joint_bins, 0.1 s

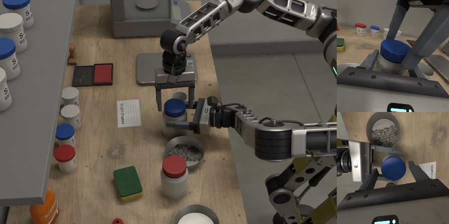R joints 112 12 -121 60 -48 74 122, 557 -58 1018, -1 19 -98, 100 8 1, 84. L joints 94 6 -124 97 -3 -73 -56, 564 -59 978, 95 -27 -13, -28 -96 0, 75. Torso joints 406. Camera 629 915 1959, -4 -71 -71, -100 6 -1

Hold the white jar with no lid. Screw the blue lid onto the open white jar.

128 128 128 128 128 128 128 194 128 128 128 128 128 128 128 144 128
